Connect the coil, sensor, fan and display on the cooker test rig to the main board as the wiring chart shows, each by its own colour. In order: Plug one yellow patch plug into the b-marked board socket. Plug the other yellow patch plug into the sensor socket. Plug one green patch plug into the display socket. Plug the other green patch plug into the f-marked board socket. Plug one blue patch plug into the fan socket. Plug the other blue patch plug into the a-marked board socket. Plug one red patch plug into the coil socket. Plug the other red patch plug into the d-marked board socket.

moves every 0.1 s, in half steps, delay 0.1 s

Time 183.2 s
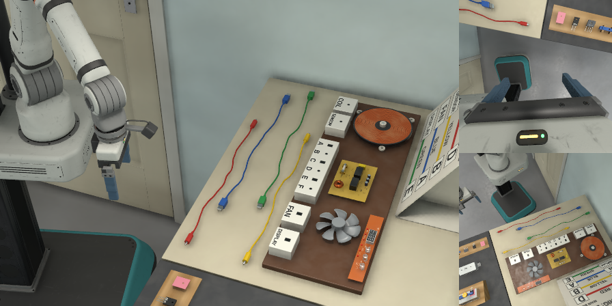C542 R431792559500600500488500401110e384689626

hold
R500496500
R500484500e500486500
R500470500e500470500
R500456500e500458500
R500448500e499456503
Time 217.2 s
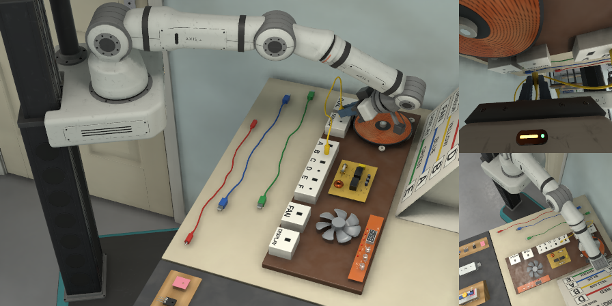C542 R568829660436561547440499420013e521755640

R500512500
R500510500
R500510500
R500512500
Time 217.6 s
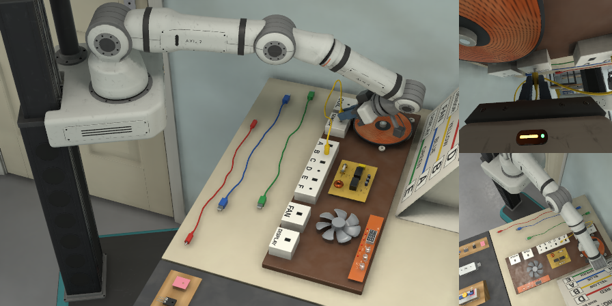C542 R568832660436561547440499420013e521757640

R500516500
R500520500
R500520502
R500518502
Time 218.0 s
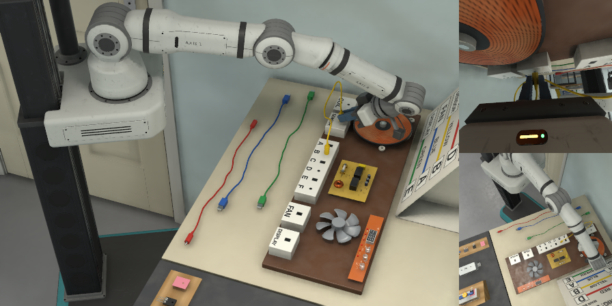C542 R568834660436560547440500420013e520761640

hold
hold
R500506502
R500500502
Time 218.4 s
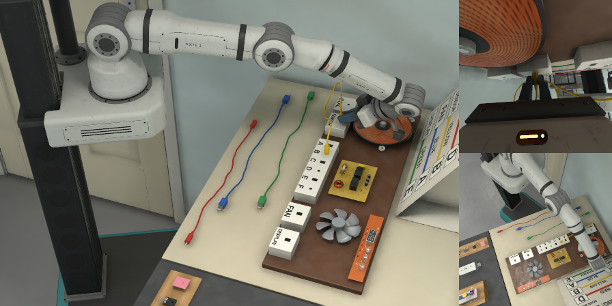C542 R568834660436560547440500420013e520761640

R500498502
hold
hold
R500506500
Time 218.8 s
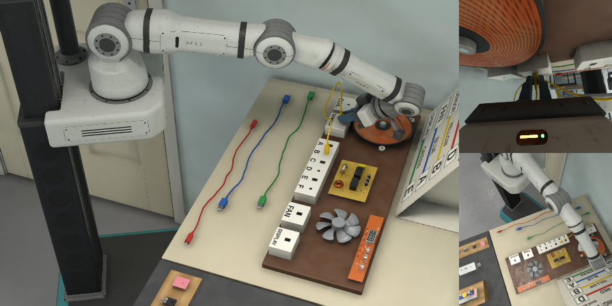C542 R568834660436561547440499420013e521759641

R500512500
R500514500
hold
R500510502
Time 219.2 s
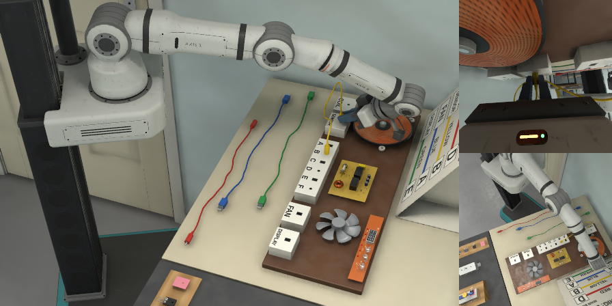C542 R568834660436560548440500420013e520762640

R500506502498500498514
R500504502498500498513
hold
hold
